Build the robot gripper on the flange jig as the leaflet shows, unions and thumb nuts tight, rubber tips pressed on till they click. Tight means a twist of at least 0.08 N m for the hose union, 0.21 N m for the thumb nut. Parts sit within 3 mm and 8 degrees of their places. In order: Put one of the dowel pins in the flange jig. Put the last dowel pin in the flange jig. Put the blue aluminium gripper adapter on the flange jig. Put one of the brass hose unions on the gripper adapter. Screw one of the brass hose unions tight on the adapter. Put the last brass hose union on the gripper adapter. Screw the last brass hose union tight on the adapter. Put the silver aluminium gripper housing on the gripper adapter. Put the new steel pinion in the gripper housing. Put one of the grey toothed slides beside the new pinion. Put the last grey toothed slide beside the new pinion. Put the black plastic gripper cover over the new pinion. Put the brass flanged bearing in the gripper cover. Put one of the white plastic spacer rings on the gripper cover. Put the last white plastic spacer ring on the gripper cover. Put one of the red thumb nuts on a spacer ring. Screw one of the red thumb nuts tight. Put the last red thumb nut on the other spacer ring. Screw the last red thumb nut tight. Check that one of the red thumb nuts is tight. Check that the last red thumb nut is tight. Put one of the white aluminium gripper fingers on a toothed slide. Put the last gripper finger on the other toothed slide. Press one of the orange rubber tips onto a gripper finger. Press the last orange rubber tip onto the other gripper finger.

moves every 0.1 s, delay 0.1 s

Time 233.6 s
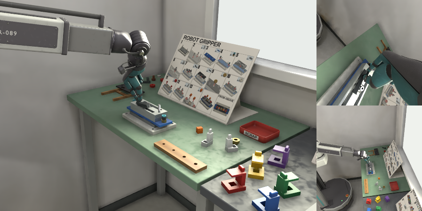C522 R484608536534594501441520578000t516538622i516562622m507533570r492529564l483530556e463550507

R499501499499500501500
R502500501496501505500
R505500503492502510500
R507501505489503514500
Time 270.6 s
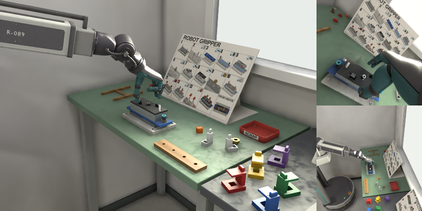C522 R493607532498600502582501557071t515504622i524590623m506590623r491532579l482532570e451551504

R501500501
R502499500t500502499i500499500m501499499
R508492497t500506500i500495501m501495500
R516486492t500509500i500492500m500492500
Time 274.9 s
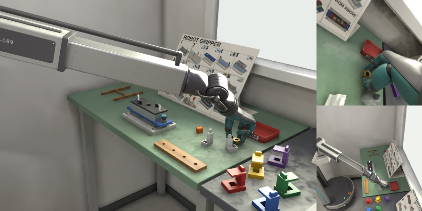C522 R567628489500600500589500545021t515528622i524564623m506564623r491532578l482532570e519572473

Rm500495500
Rt501504499i499498500m500499500
Rt501511498i499495499m500498499r500499498l501500499
Rt501514497i499494499m500497498r500499496l501499496
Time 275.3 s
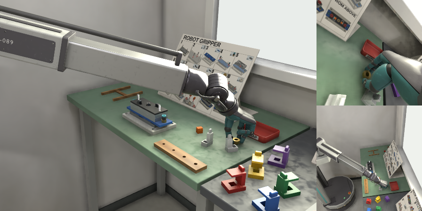C522 R567628489500600500589500545019t515529622i524564623m506563623r491531577l482532569e519572473

Rm500495498r500499496l502499496
R500499501i499492499r500499496l502499496
R500494501m499494498r500499496l502500496
R499488501i499493499r500499496l501499496
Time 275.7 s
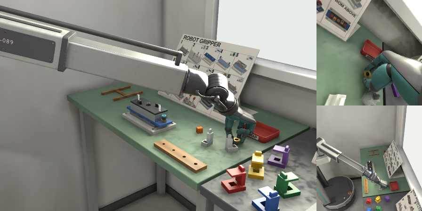C522 R567627489500600500589500545018t514529622i524563623m506562623r492530573l483531564e519571473

R498484501500501500500t502512496i499494499r500499496l501499496
R498484502r500499496l500499496
R499490502r500499496
R500496501r500499496l500501498
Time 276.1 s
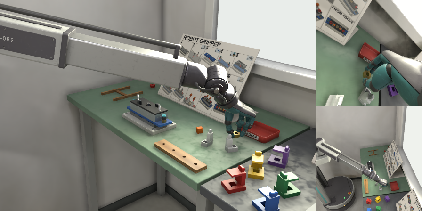C522 R566622489500600500590500545018t514529622i524563623m506562623r492529568l483530559e518566474

Rr500500496
hold
R499498502r500500497l501500499
R495490504500499501500
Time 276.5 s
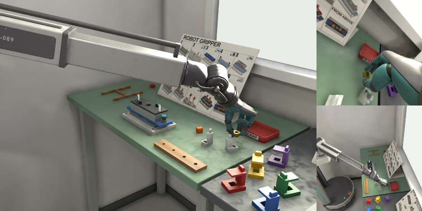C522 R566621489500600500589500545018t514529622i524563623m506562623r492529565l483531557e518566474

R488481507501499501500
R475477514502499501500
R462478523503498502500
R453482528505497503500
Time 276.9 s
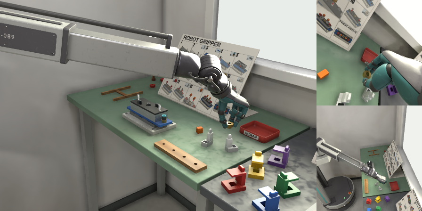C522 R553612497498600503588500547018t514529622i524563623m506562623r492528565l483531556e509558477

R449486530506496503500t502515495i499493498m500494497r500500498
R446487530506495503500t502516495i498492498
R445487531506495504500t502516495i498491498m500493497
R446487530506495505500
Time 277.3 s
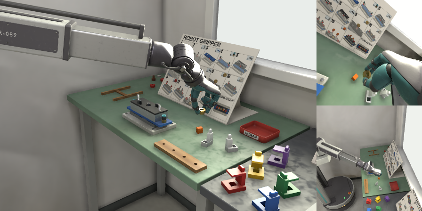C522 R533606508494599511585499552018t514530622i524563623m506562623r492528564l483531556e490553483

R449488529506496505500
R448489530506496505500
R448490530506496504500
R453494528505496503500
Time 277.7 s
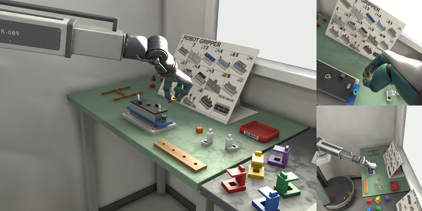C522 R511601521488598519582499557018t514530622i524563623m506562623r492528564l483531556e471549490

R459499524504497503500
R467505521503497503500
R475511516
R486516509501499502500
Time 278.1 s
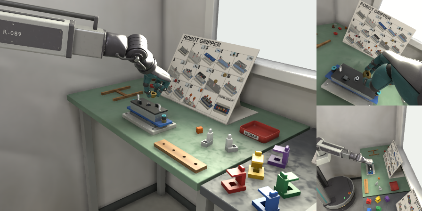C522 R495604530485596522580499560018t514530622i524563623m506562623r492528564l483531556e459551495

R496516503
R500511501
hold
hold
